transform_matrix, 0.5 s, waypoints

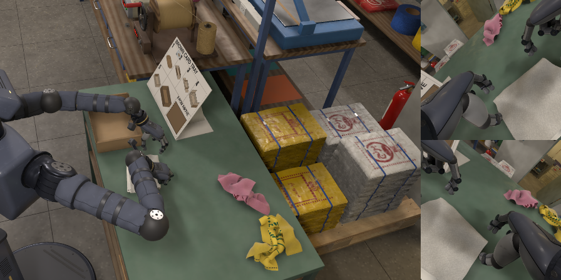R 434 -350 902, 2 11 -99, 81 -58 -5, 52, tips 15 13 124, 23 80 125, 7 80 125, -10 41 66, -21 39 60. L 563 -237 902, -14 -2 -99, -48 88 5, 52, tips 15 -13 124, 24 -80 125, 6 -80 125, -10 -40 66, -22 -39 60. Base. Camera -463 -956 2270, 64 29 -72, 51 -85 11
right matrix: 0.584 0.812 0.021 0.434 0.806 -0.582 0.108 -0.350 0.100 -0.046 -0.994 0.902; gripper: 0.052; thumb: 0.015 0.013 0.124; index: 0.023 0.080 0.125; middle: 0.007 0.080 0.125; ring: -0.010 0.041 0.066; little: -0.021 0.039 0.060
left matrix: -0.869 -0.475 -0.140 0.563 -0.477 0.879 -0.021 -0.237 0.133 0.048 -0.990 0.902; gripper: 0.052; thumb: 0.015 -0.013 0.124; index: 0.024 -0.080 0.125; middle: 0.006 -0.080 0.125; ring: -0.010 -0.040 0.066; little: -0.022 -0.039 0.060
base: 0.000 0.000 0.000

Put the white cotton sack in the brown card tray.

right matrix: 0.617 0.782 0.085 0.437 0.774 -0.623 0.110 -0.339 0.139 -0.002 -0.990 0.859; index: 0.023 0.080 0.126
left matrix: -0.886 -0.449 -0.119 0.562 -0.444 0.894 -0.066 -0.247 0.136 -0.006 -0.991 0.859
